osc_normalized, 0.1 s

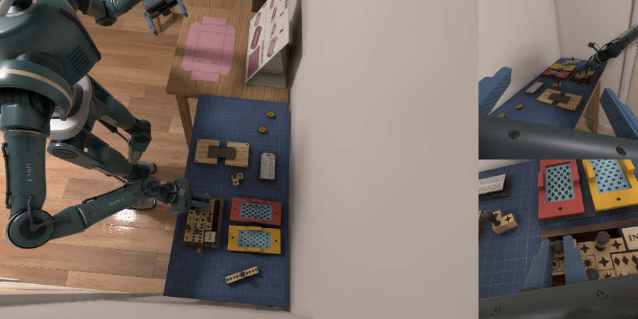R 464 -410 68, 80 -8 -59, -9 -100 1, 15. L 374 155 332, 34 -94 -7, -89 -29 -34, 110. Base. Camera 503 -697 1016, 8 42 -90, 99 -9 5

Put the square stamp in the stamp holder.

[0.002, 0.002, -0.015, 0.000, 0.000, 0.000, 0.84, 0.000, 0.000, 0.000, 0.000, 0.000, 0.000, -1.00, 0.000, 0.000, 0.000]
